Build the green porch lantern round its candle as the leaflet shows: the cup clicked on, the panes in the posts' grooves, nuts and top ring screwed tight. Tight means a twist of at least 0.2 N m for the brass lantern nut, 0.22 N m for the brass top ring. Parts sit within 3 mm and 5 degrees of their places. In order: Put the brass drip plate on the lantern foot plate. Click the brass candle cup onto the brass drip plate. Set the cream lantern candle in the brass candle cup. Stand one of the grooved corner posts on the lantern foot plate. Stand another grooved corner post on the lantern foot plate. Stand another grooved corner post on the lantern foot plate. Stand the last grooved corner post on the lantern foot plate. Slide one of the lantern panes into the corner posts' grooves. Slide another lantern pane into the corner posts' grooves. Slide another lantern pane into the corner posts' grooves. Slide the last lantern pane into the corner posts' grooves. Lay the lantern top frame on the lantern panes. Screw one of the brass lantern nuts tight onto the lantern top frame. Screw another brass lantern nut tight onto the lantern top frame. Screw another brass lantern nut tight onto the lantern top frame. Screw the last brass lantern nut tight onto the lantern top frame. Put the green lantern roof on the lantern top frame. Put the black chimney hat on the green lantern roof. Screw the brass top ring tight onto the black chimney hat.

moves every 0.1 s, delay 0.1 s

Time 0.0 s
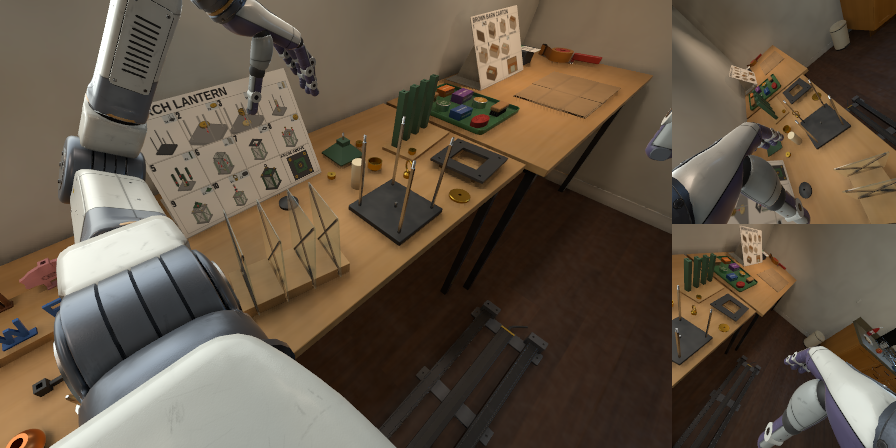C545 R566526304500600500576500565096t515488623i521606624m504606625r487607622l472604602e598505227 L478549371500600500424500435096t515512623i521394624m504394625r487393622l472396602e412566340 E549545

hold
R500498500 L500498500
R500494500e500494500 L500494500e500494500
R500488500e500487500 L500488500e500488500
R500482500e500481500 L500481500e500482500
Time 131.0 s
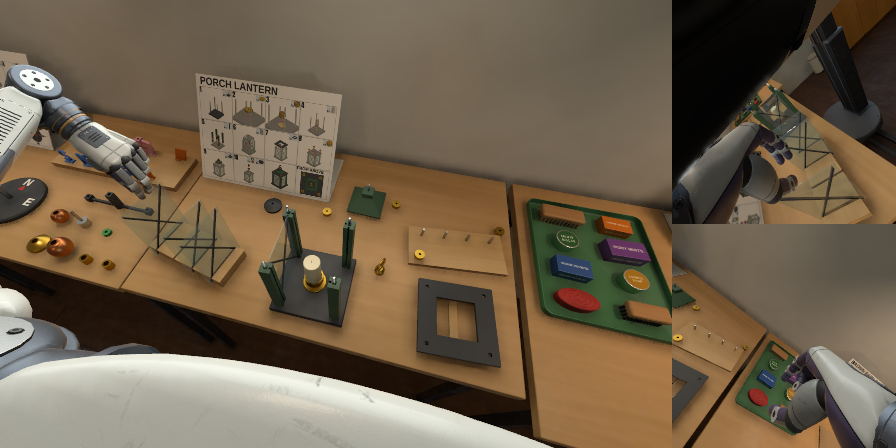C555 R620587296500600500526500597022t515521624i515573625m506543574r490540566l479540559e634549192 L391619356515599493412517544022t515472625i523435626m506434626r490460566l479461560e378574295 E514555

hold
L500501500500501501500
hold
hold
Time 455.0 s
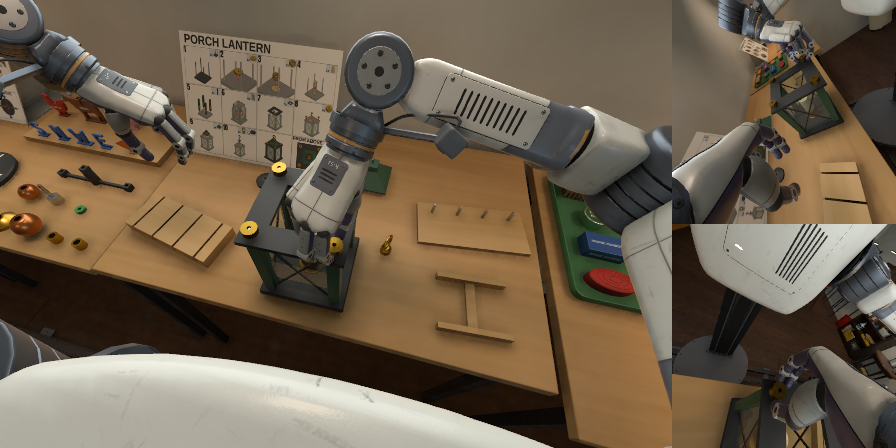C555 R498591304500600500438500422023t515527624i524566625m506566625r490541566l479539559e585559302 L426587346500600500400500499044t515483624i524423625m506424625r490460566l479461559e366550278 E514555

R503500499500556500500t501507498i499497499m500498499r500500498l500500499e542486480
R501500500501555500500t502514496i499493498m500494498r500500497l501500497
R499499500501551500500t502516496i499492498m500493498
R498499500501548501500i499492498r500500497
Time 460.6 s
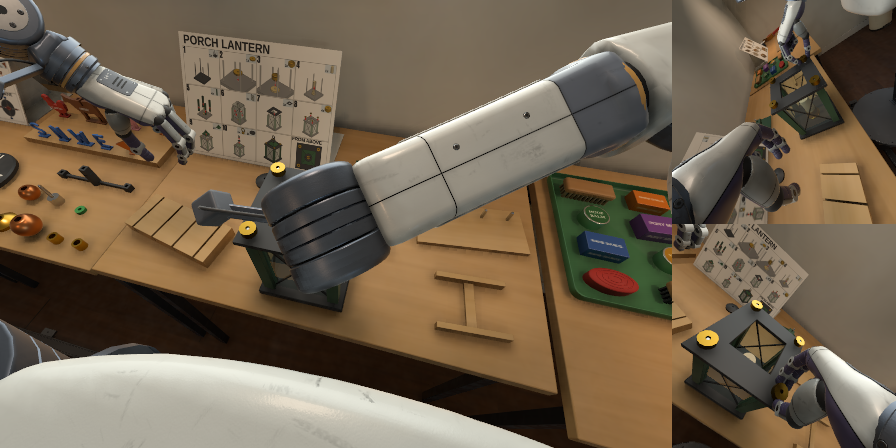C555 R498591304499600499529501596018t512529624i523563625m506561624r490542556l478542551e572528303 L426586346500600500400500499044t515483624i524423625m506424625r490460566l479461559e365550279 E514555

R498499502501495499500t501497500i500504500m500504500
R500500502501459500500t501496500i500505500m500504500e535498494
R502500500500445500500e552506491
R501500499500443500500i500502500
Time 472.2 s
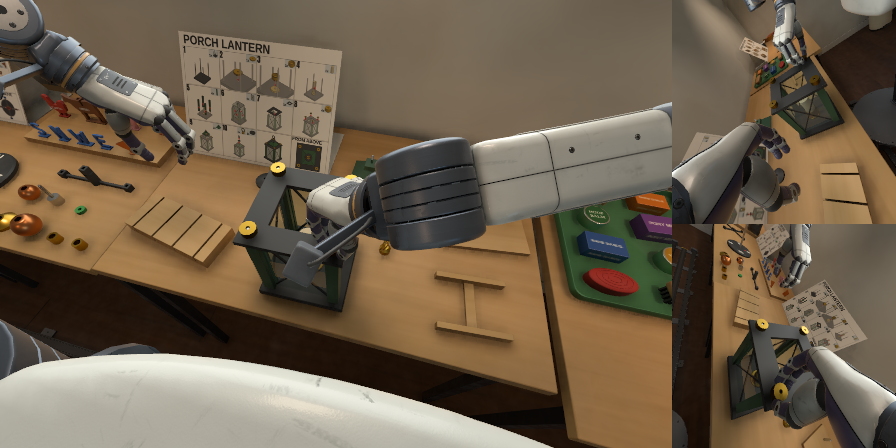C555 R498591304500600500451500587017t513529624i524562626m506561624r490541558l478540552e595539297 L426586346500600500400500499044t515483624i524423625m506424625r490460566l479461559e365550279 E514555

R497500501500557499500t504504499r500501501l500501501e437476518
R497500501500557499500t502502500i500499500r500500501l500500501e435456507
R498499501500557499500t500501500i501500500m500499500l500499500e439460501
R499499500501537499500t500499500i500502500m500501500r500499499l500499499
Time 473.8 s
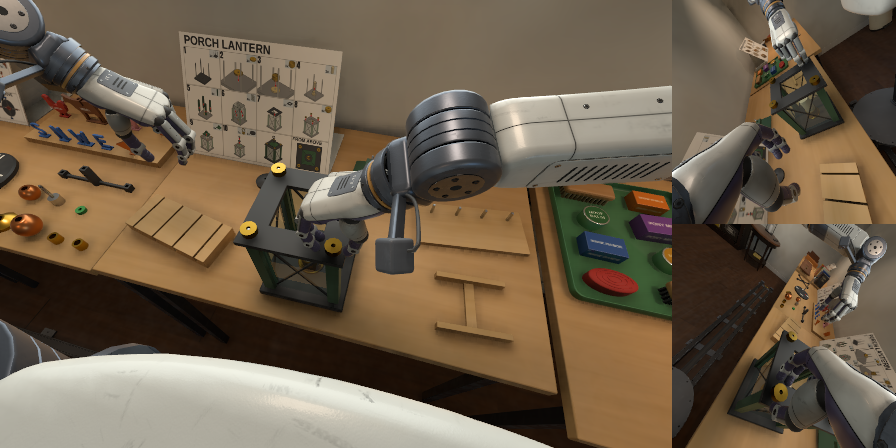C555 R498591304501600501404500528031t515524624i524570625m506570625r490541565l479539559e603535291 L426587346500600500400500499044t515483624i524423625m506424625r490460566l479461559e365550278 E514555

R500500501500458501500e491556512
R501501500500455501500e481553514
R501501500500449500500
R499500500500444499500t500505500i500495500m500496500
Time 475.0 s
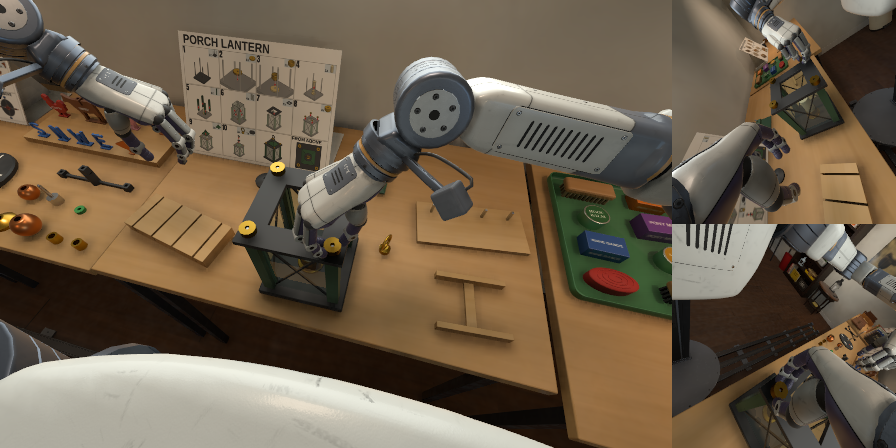C555 R498591304501600500400501492017t514531623i524564625m506562624r490541563l479539557e601551294 L426586346500600500400500499044t515483624i524423625m506424625r490460566l479461559e365550278 E514555

R498499499500545501500l501500498
R498499499500545501500t503514496i499493498r500500497l500500498e498486500
R498499500501547500500t504513496i499494498m500498499r500500497l500500498
R498499500501548500500t505512497i499495499m500498500l500500498
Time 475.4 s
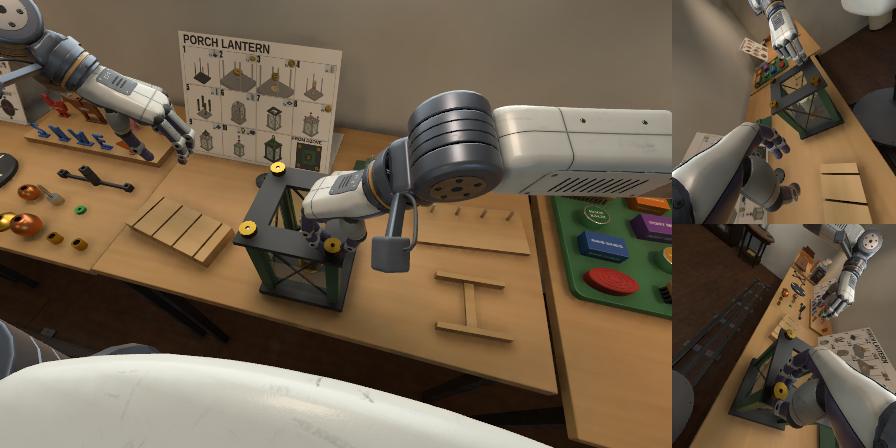C555 R498591304500600499416501554017t513530624i524563625m507562624r491541560l479540554e602545293 L426586346500600500400500499044t515483624i524423625m506424625r490460566l479461559e365550278 E514555

R498500500501550500500t505510498i499496499m500499500r499501497l500501498
R497500500501553500500l500501498
R497500501501556500500t505509498i499497499m499500500
R497499501500557500500t505508498r500501499l500501499e437473518
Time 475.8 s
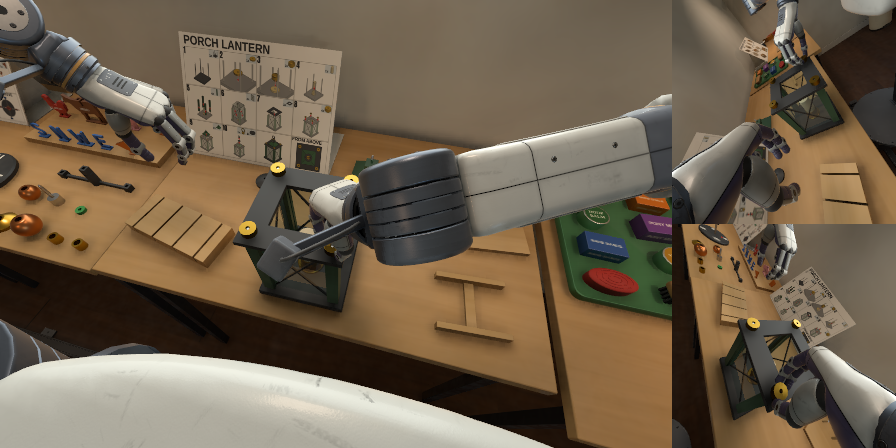C555 R498591304499600500475500597018t513530624i523563625m506562624r490542557l479541552e585541301 L426586346500600500400500499044t515483624i524423625m506424625r490460566l479461559e365550279 E514555

R497499501500557499500t503505499i500498500e436448508
R497500502501557498500t501502500i500499500m501500500e437449501
R498499502501545498500t500499500i500502500m501501500r500499501l500499501
R499500502501504499500t501497500i500504500m501503500
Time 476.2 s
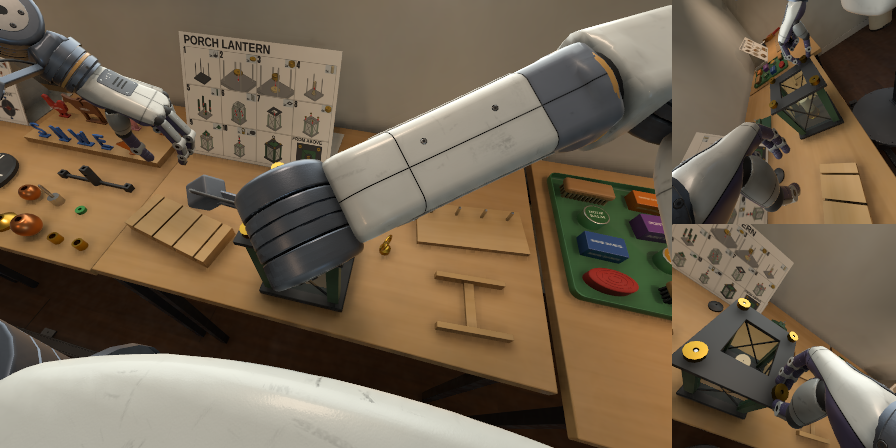C555 R498591304499600500542500591020t512528624i523563625m506563625r490542556l478542551e567526304 L426586346500600500400500499044t515483624i524423625m506424625r490460566l479461559e365550279 E514555

R500500502500465500500t501496500i500506500m500504500e530497495
R502500500500446500500i500504500
R502499499500443499500m500502500e559513489
R501500499500443499500
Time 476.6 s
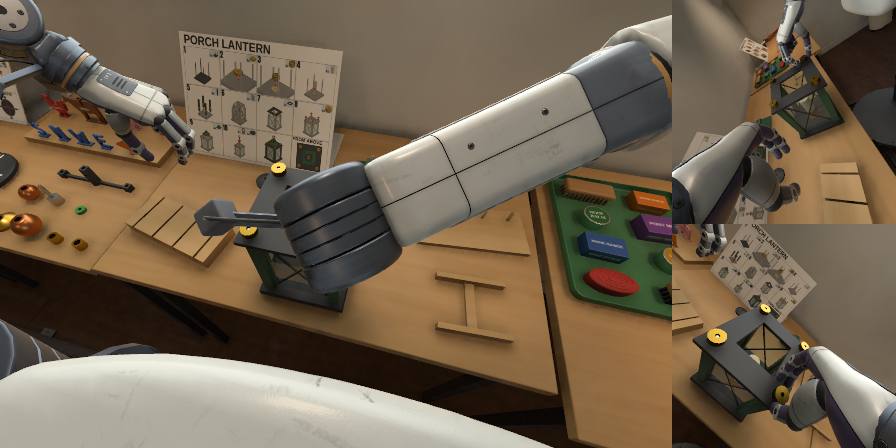C555 R497591304500600500498500600028t514524624i523568625m506567625r490541557l478541552e574525302 L426586346500600500400500499044t515483624i524423625m506424625r490460566l479461559e365550278 E514555

R500500500500444500500t501500500i500501500m500501500r500500502l501499503
R500500501501447501500m500502500r500499506l501499504e549514479
R501500500500452501500l500499503
R500499500500468501500l500500502
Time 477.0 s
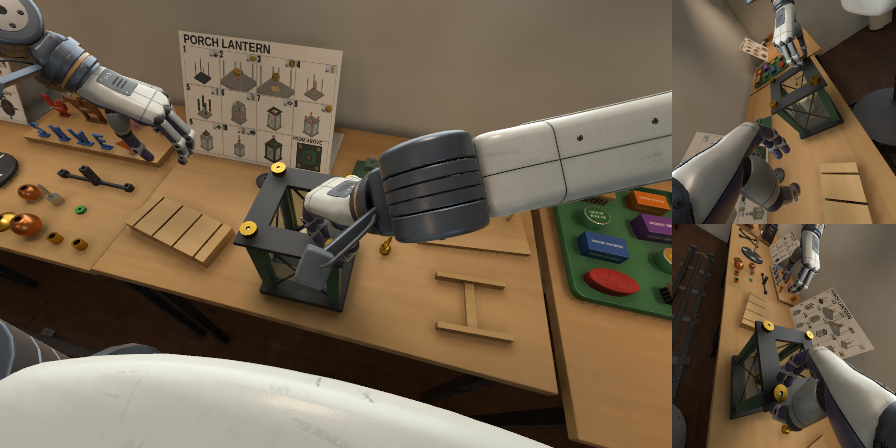C555 R498591304501600500429500570030t514524624i523569625m507569625r490540561l479540555e596532295 L426587346500600500400500499044t515483624i524423625m506424625r490460566l479461559e365550278 E514555

R499499501500486501500m500501501r500501503l500500502
Rr500500502
Rr500500502l500500502
Rt501500500
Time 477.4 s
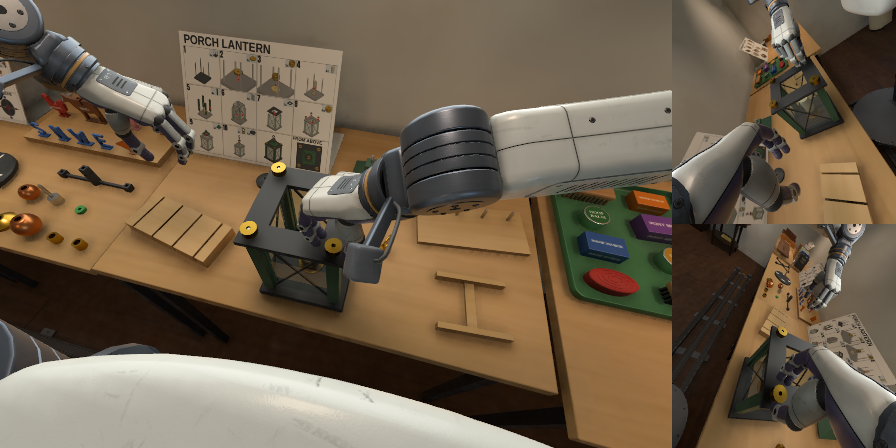C555 R498591304500600500416500554031t514524624i523569625m507570626r490540565l478539558e601534292 L426586346500600500400500499044t515483624i524423625m506424625r490460566l479461559e365550278 E514555

R501501500500494500500r500500501e502497498
R501501500500479500500l501500501
R500500500500466500500
R500500501500460500500e502525503
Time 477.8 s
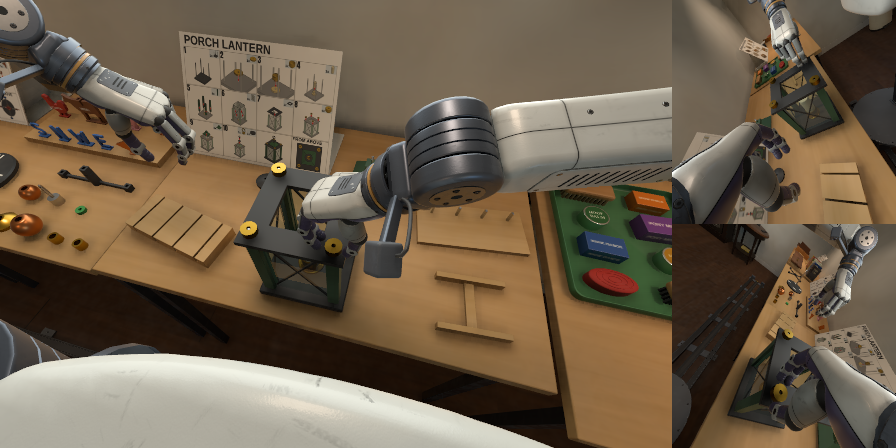C555 R498591304500600500407500538031t515524624i523569625m507570626r490540566l479539559e603534291 L426587346500600500400500499044t515483624i524423625m506424625r490460566l479461559e365550278 E514555

R500500501500457500500e497548509
R500500500500456500500e488554513
R500500500500452500500
R500500500500446500500t500505500i500496500m500494500
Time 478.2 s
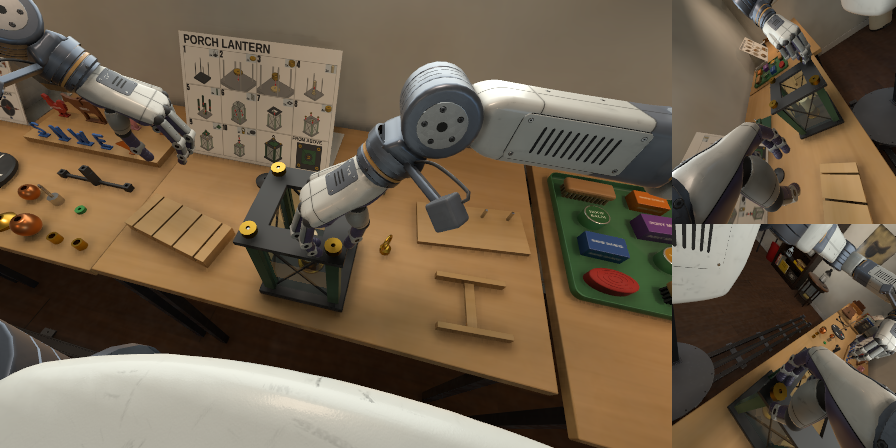C555 R498591304500600500402500478031t515524624i523569625m507570626r490540566l479539559e601549294 L426586346500600500400500499044t515483624i524423625m506424625r490460566l479461559e365550278 E514555

R499500500500443500500
R499500500500448499500t500505500i500496500m500494500
R499501500500484499500t500502499i501500500m500498499e486500506
R500501500500525499500t500507498i500497499m500496498r500500499l500500499
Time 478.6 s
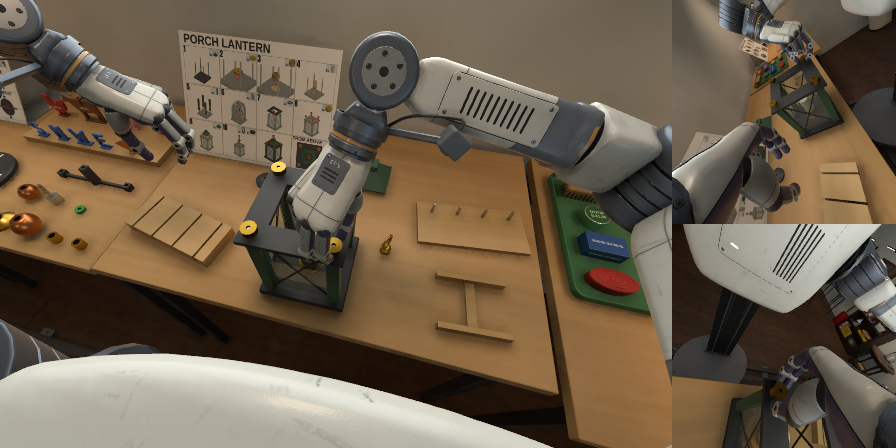C555 R498591304500600500439500421022t515528625i524566625m507564626r490540566l479539559e586557301 L426586346500600500400500499044t515483624i524423625m506424625r490460566l479461559e366550278 E514555

R502500500501550499500t501514496i499494498m499494497r500500497l500500497
R502500499501556500500t502517495i499492498m499493497e540482480
R500500499501553501500r500500497
R499499499500549501500i499492498r500500497l501501498e522468485
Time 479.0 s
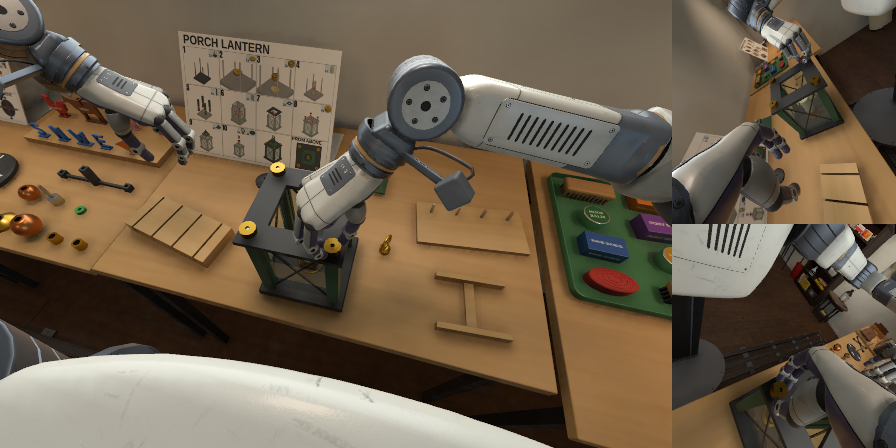C555 R498591304501600500402501482016t513531623i524564625m506561624r490540563l479540556e600551294 L426586346500600500400500499044t515483624i524423625m506424625r490460566l479461559e365550278 E514555

R499499499500546501500t504514496l501501498
R499499499500544501500t504514496i499494498m500496499r500500497l501501498e505481495
R498499499501544500500t504512497i499495499m500497499r500500497l500500498e496493503
R498500499501546500500t504511497i499496499l500500498
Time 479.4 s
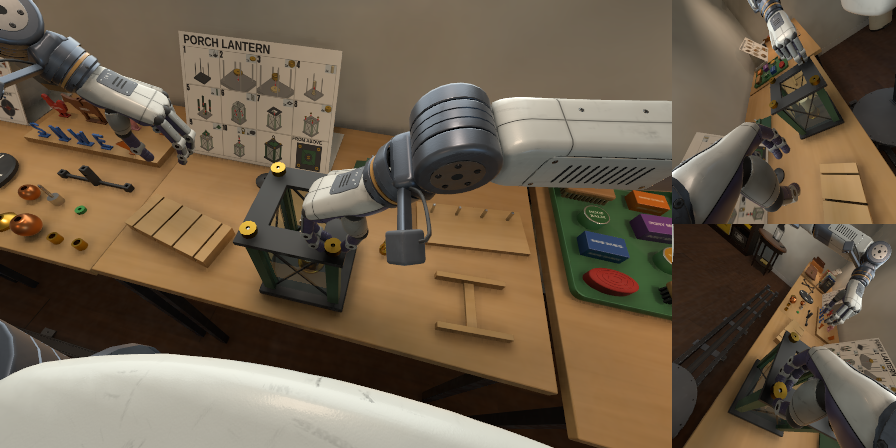C555 R498591304500600499407500537016t513531624i524564625m506560624r490540560l479541554e604543292 L426586346500600500400500499044t515483624i524423625m506424625r490460566l479461559e365550278 E514555

R497500499501548500500t505510497m500498499r500501497l500500498
R497500500501551500500t505510498l500501498
R497499500501554500500t505509498i499497499m500499500
R497499500501556500500r499501499e441484522
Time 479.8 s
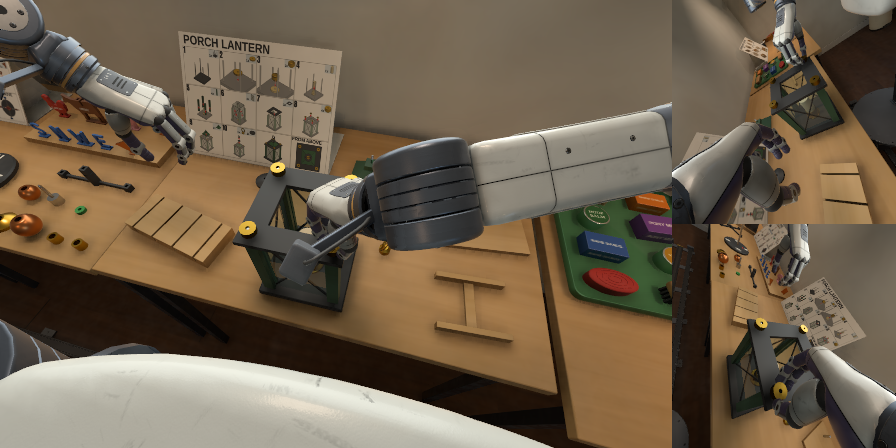C555 R498591304500600499452501588016t513530624i524563625m506560624r490541557l479541552e595540297 L426586346500600500400500499044t515483624i524423625m506424625r490460566l479461559e365550279 E514555

R496499501501557500500e435465515
R496500501501557499500t503505499i500499500m500499500r500501500e434449505
R497499501501558499500t501500500i501500500m500500499r501499500e439457500
R497499502502534499500t501498500i500502500m500502500
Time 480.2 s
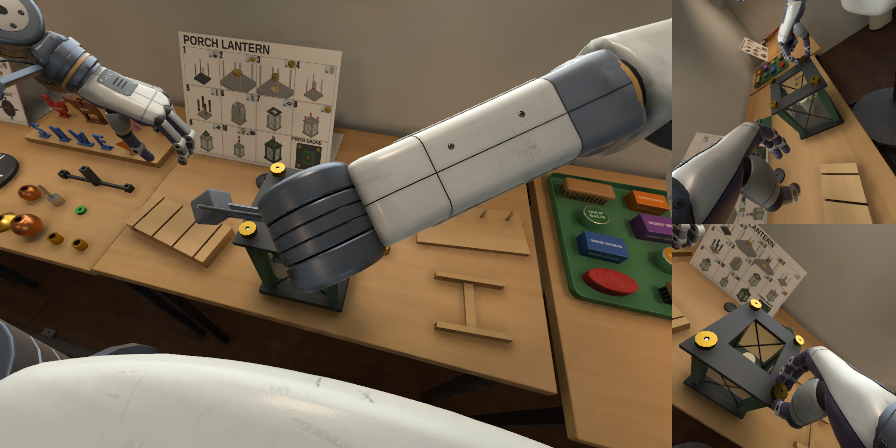C555 R498591304500600499530501595018t512530624i523564625m506561624r490542557l478541551e571528303 L426586346500600500400500499044t515483624i524423625m506424625r490460566l479461559e365550279 E514555

R498500502501491499500t501496500i500504500m500503500
R500500502500457500500t501496500i500504500m500502499
R502500500500445500500t500498500i500502500
R502499500501443500500
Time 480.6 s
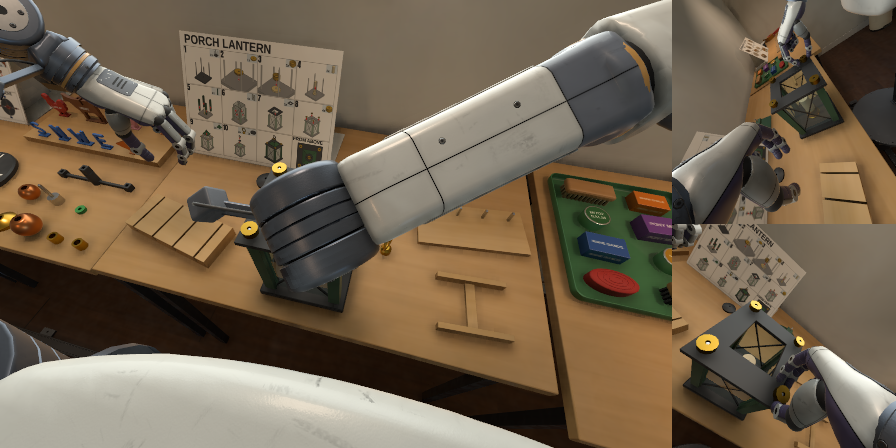C555 R498591304500600499512501599026t513525624i524567625m505565624r491541557l479541551e570523302 L426587346500600500400500499044t515483624i524423625m506424625r490460566l479461559e365550278 E514555

R500500500501443501500t501499500i500501500m500503501r500499502l500499503
R499500500500444501500m501503501r499501505
R500500500500447501500r499501505e546514480
R501499501501452501500m500502500r500499503l500500502
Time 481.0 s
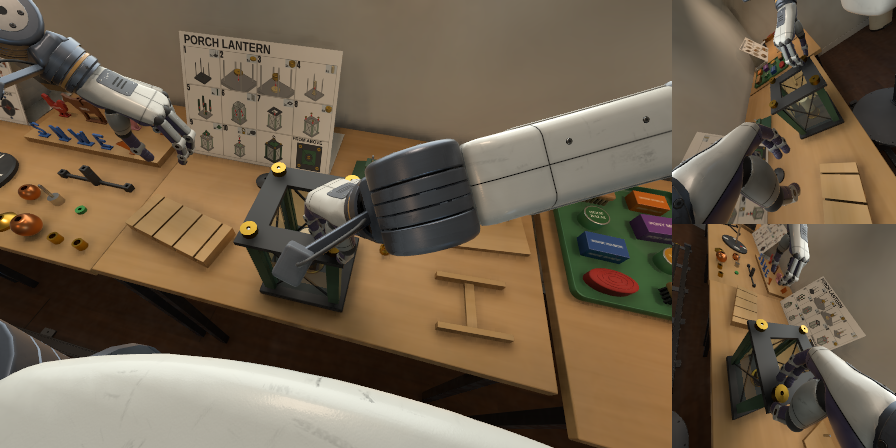C555 R498591304501600500431501573029t514524624i524568625m506568625r490541561l478540554e597530294 L426587346500600500400500499044t515483624i524423625m506424625r490460566l479461559e365550278 E514555

R500499501501456501500t501500500i500501500r500499503
R500500501500458501500i500501501m500501501r500499503l500500502
R499500501499458501500e507525501
R499500501500458500500r500500502l500500502e498547509
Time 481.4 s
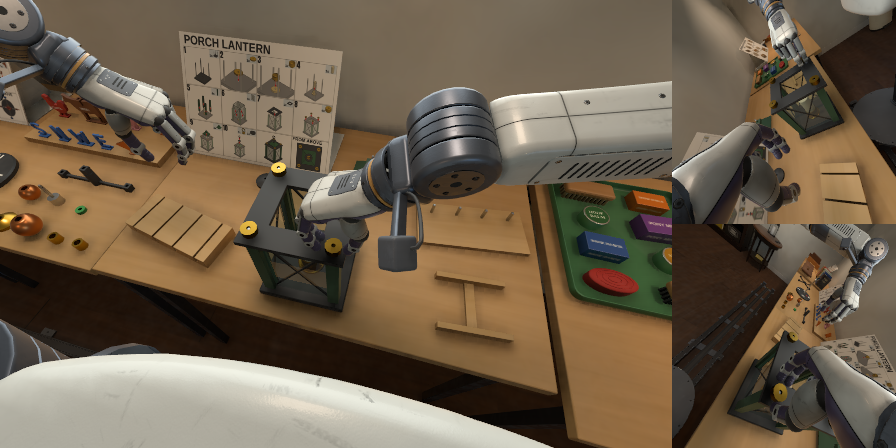C555 R498591304500600500404500527030t515524624i524570625m506570625r490540564l478540556e603533291 L426587346500600500400500499044t515483624i524423625m506424625r490460566l479461559e365550278 E514555

R500500500500457500500e490558513
R501501500500452500500r500501501l500500502
R500501500500447500500t500501501i500497500m500497500l501499503
R499500500500444500500t500504501i500494500m500494500
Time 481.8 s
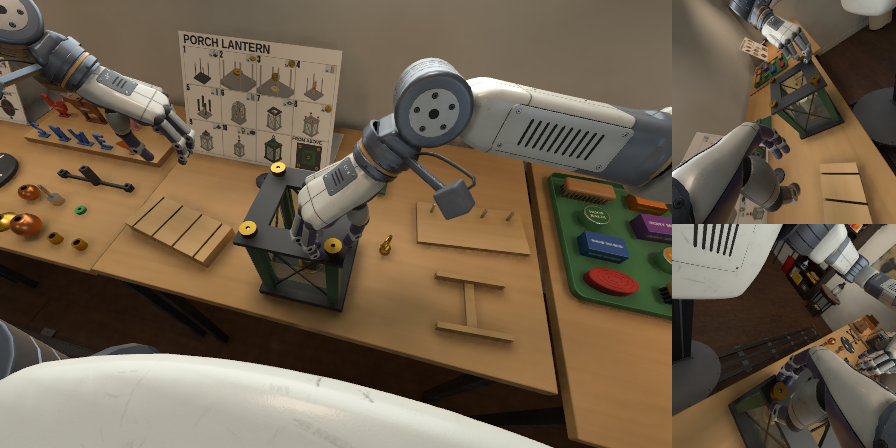C555 R498591304500600500407500463030t515524624i524570626m506569626r490540565l478540558e599552295 L426586346500600500400500499044t515483624i524423625m506424625r490460566l479461559e365550278 E514555

R499500500500444499500t500505500
R499500500500474499500t500503499i500498499m500499499
R500500501500518499500t501506498i500496499m500498499l500500499e512496495
R502500500501546499500t501511497i499495498m500496498r500500497l500500497
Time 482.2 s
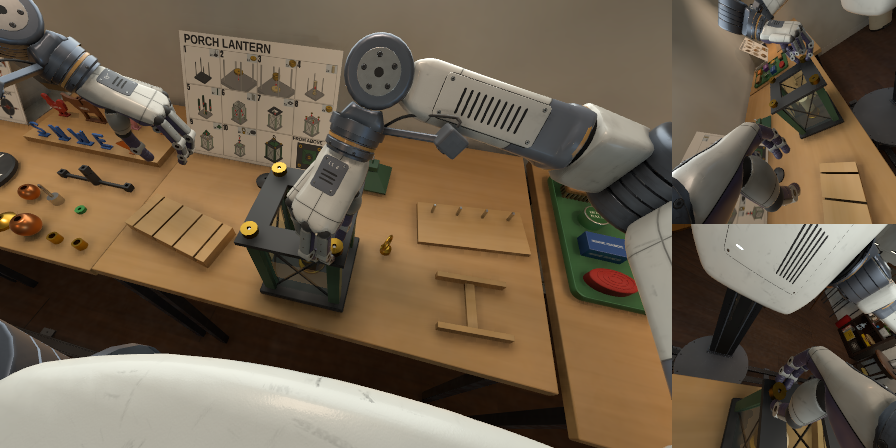C555 R498591304500600500437500422022t515527624i524565625m506565625r490540566l479539560e586557302 L426587346500600500400500499044t515483624i524423625m506424625r490460566l479461559e366550278 E514555

R502500499501554500500t501513497i499493498m500495498e539484481
R500500499500553501500t502514496i498491497m500494498r500500497
R499500500500550501500r500500497l501501498
R499500500501548500500t504513496i499491498l501501498
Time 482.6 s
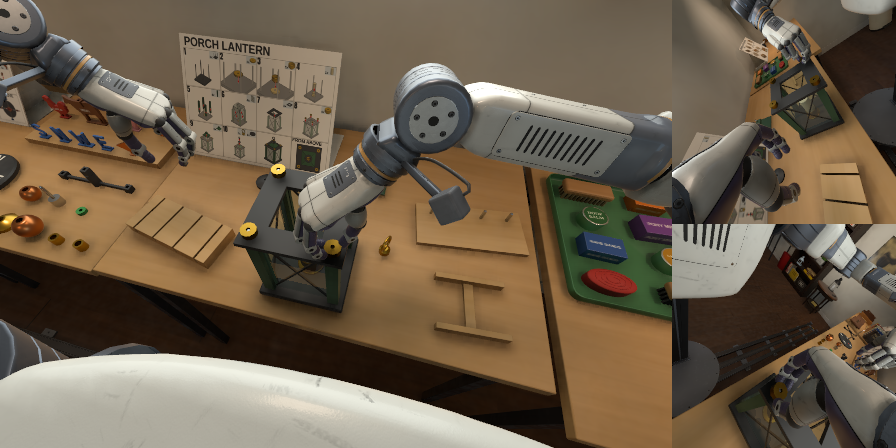C555 R498592304500600500401500485016t513531623i524564625m506561624r490540563l479540557e599553295 L426587346500600500400500499044t515483624i524423625m506424625r490460566l479461559e365550278 E514555

R499499500501546500500i499492498r500500497l501501498
R499499500500545501500t504513497i499493499m499497499r500500497l500500498e500485499
R499500500500545501500t505511497i499494498l500500498
R498500500501546500500t505510498i499495499m500498500r500501497l500500498
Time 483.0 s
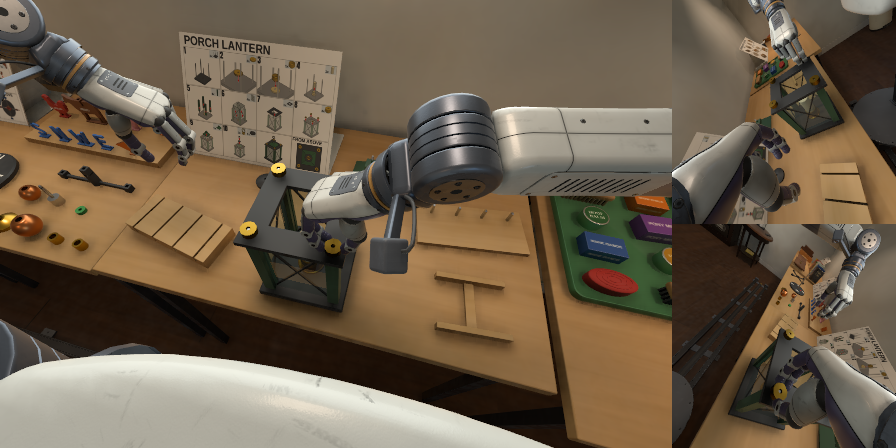C555 R498591304500600499416500555016t513530624i524563625m506561624r491540559l479540554e602543293 L426586346500600500400500499044t515483624i524423625m506424625r490460566l479461559e365550278 E514555

R498500500501549499500t505508499i499496499m500499500l500500498
R498500500501553500500t505507499i499497499m500501500l500501498
R497500500501554500500t505506499i499498499r499501499
R497500500500554499500t505504499i500499499m500501500r499501500e438479519
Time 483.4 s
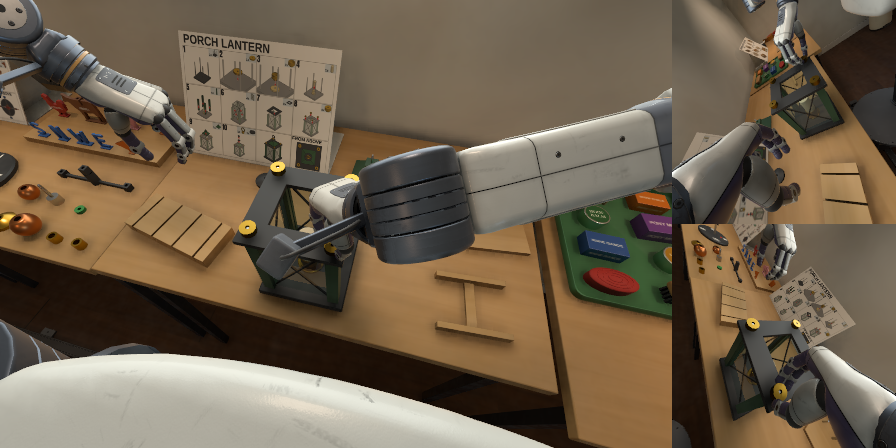C555 R498591304499600500474500597018t513529624i523563625m506562624r490541557l479541552e586538301 L426586346500600500400500499044t515483624i524423625m506424625r490460566l479461559e365550279 E514555

R497500501500554499500t502502500i500499500l500500501e437456509
R498500501501555499500t500501500i500500501m500499500r501499500e438448500
R499499501501543498500t499499500i500502501m500501500r501499500
R499499501500521498500t500497500i500505500m500503500e478488499
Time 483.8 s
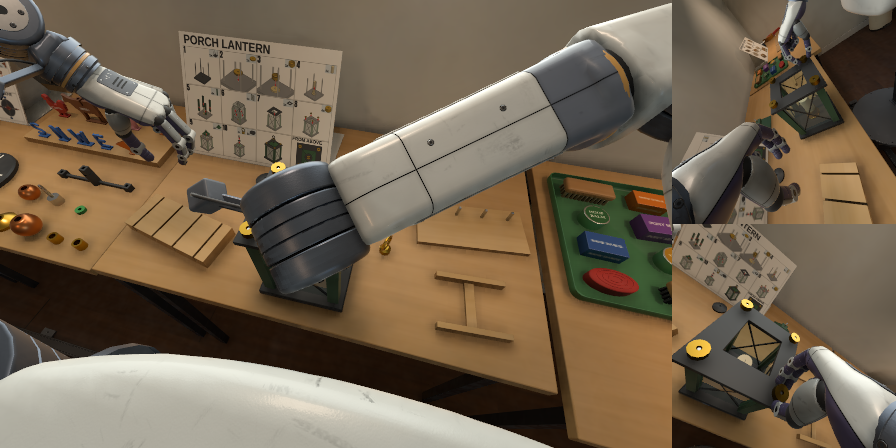C555 R498591304499600501544500590021t513527625i523563626m506564625r491541557l478541552e565523303 L426586346500600500400500499044t515483624i524423625m506424625r490460566l479461559e366550279 E514555

R501500501t501495500i500506500m500505500r500499502l501499502
Rt501496500m500506500r499499504l500498503
Rt501499500m500504500l500500503
R499500500500495500500t501498500i500504500m500504500r500500506l500500503
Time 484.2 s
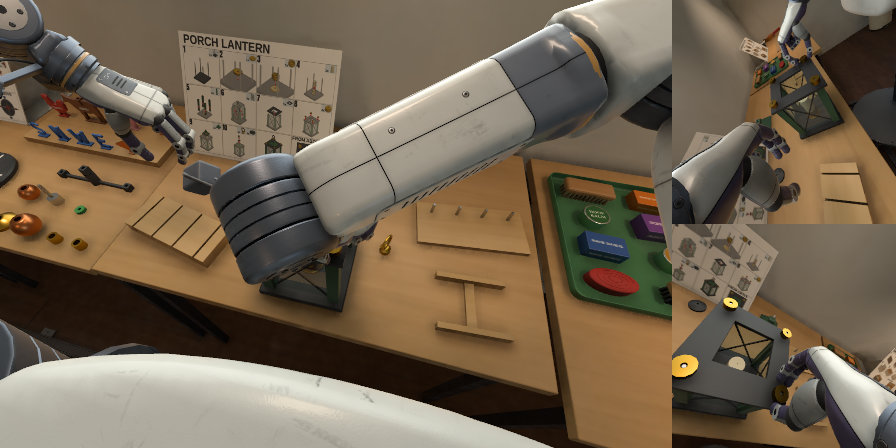C555 R498591304500600500548500588031t514523625i523569626m506569625r490540560l478540555e562522303 L426586346500600500400500499044t515483624i524423625m506424625r490460566l479461559e365550278 E514555

R499500500500476500500l500500503
R501500500500458500500r500501503l500500502
R502500500500448500500r500500502l500500502e552503490
R502500500500450500500
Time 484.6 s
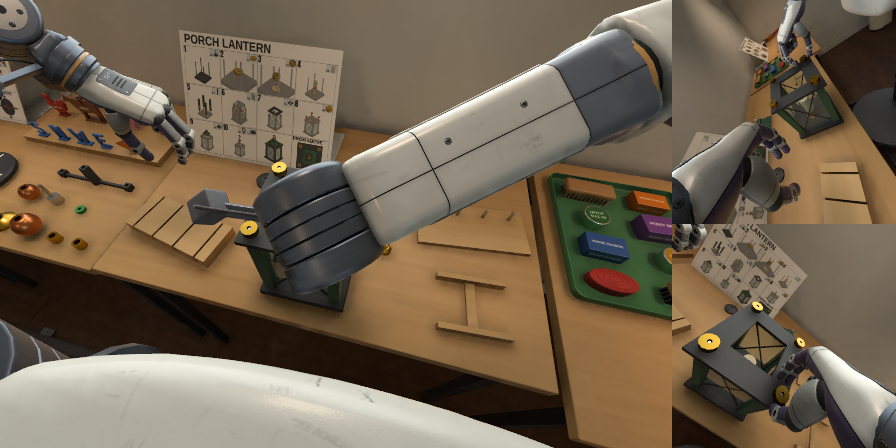C555 R498591304500600500511500599035t515522625i523572626m506572625r490540565l478540558e570523301 L426586346500600500400500499044t515483624i524423625m506424625r490460566l479461559e366550278 E514555

R500500500501468500500
R499500500l501499501
hold
hold
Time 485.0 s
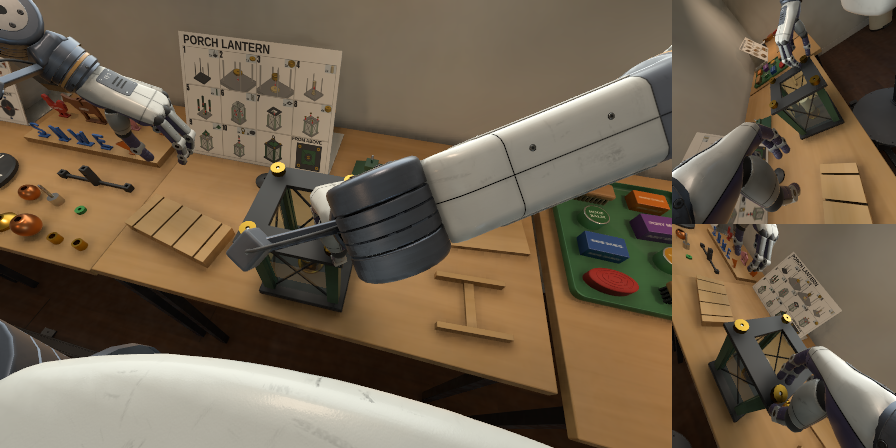C555 R498591304501600501473499596035t515522625i523573626m506572625r490540566l479540559e584525298 L426586346500600500400500499044t515483624i524423625m506424625r490460566l479461559e365550278 E514555

hold
R502500500
R502500500t500507500i500493500m501495501
Rt500512500i500488500m501489501
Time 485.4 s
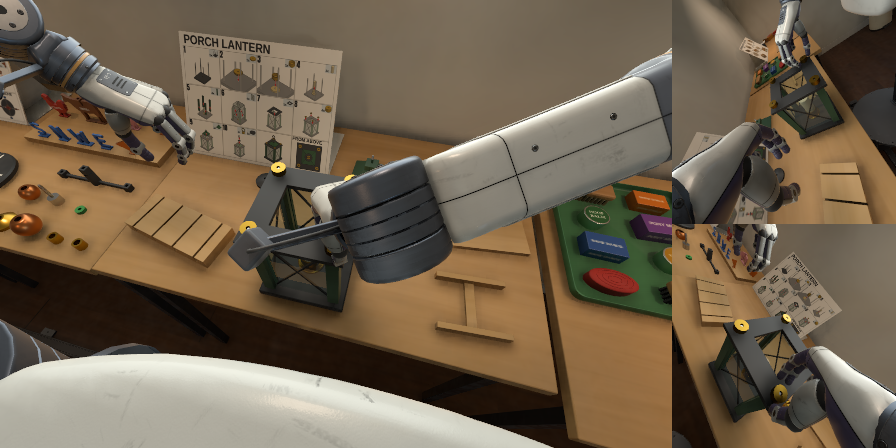C555 R498591304500600501473499596035t515522625i523572626m506572625r491540566l479539560e584525298 L426586346500600500400500499044t515483624i524423625m506424625r490460566l479461559e365550278 E514555

Rt500509500i500491500m500491500
R500500500t501508498i500498499m500498498l500500499
Rt502518493i499496497m499497496r500500497l500500497
Rt502519493i499495497
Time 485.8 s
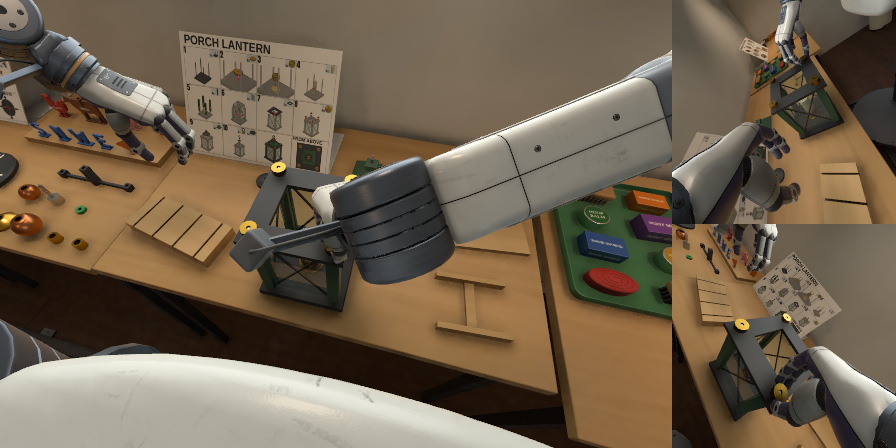C555 R498591304500600500473500596020t515529624i523563625m506564624r491540565l479539558e585525298 L426586346500600500400500499044t515483624i524423625m506424625r490460566l479461559e365550279 E514555

R500500502500501500500t503525490i499490496m499492496r500500497
R499499502500508500500t503528489i498488496m500491496r500500497l501501498
R499499502500515500500t503530488i498486496m500488496l501501498
R498499503500519500500i498485495r500500497l501501498
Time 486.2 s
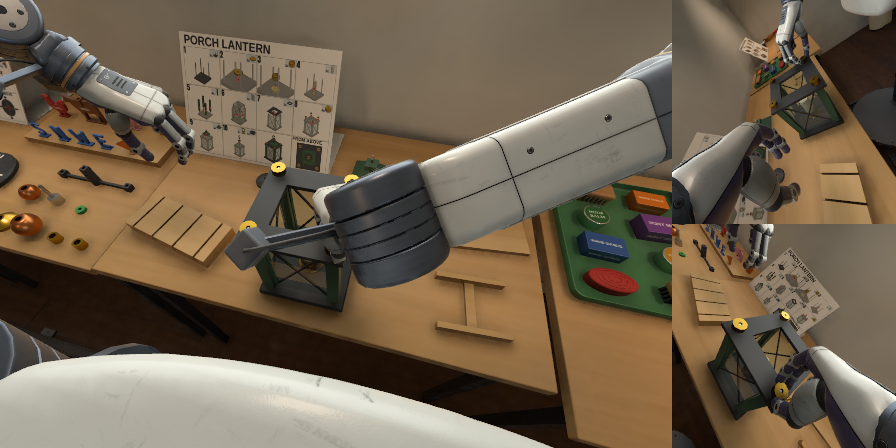C555 R498591304500600500483500599017t514531624i523562624m506563623r491540561l479540555e581525299 L426586346500600500400500499044t515483624i524423625m506424625r490460566l479461559e365550279 E514555

R499499502500520500500t504531487r499500497l500500498
R499499502501519500500i498487495m500488495l500500498e478494504
R499499502501519500500t507531488r500501498l500500498
R499499502500520500500t508530488i497489496r500501498l500501498
